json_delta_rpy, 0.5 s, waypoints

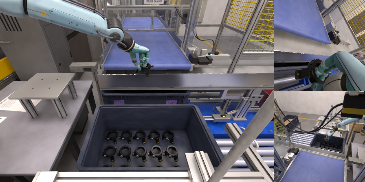R 693 -662 488, -5 -22 -97, 76 -65 11, 5, tips 15 36 124, 24 55 125, 6 57 125, -10 43 56, -22 42 51. Camera 59 -644 804, 81 0 -59, 0 -100 -1

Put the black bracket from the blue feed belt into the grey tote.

{"arm": {"position": {"x": -80.0, "y": -50.0, "z": -20.0}, "rotation": {"roll": -0.2, "pitch": 0.3, "yaw": -20.9}, "grip": 0.00, "thumb": {"thumb_x": 1.0, "thumb_y": 14.1, "thumb_z": -5.0}, "index": {"index_x": -2.1, "index_y": -6.4, "index_z": -2.5}, "middle": {"middle_x": -0.5, "middle_y": -7.4, "middle_z": -3.4}, "ring": {"ring_x": -0.1, "ring_y": 0.1, "ring_z": 0.0}, "little": {"little_x": 0.5, "little_y": -0.4, "little_z": 0.3}}}
